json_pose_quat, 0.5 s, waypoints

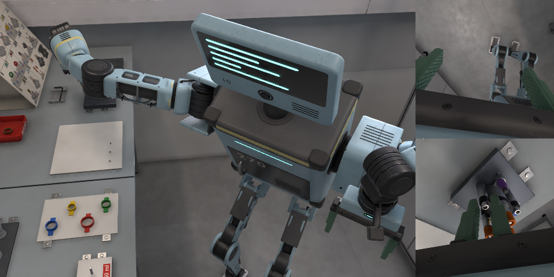R 53 -806 87, -14 16 -98, -98 -17 11, 17. L 319 292 244, 0 0 -100, 0 -100 0, 110. Base. Camera 909 260 951, -65 -38 -66, -53 85 3
{"right": {"position": [0.053, -0.806, 0.087], "rotation": [0.018, -0.759, 0.642, 0.105], "gripper": 0.017}, "left": {"position": [0.319, 0.292, 0.244], "rotation": [0.000, 1.000, 0.000, 0.000], "gripper": 0.110}, "base": [0.000, 0.000, 0.000]}

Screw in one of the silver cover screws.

{"right": {"position": [0.055, -0.803, 0.087], "rotation": [0.063, -0.970, 0.215, 0.089], "gripper": 0.013}}
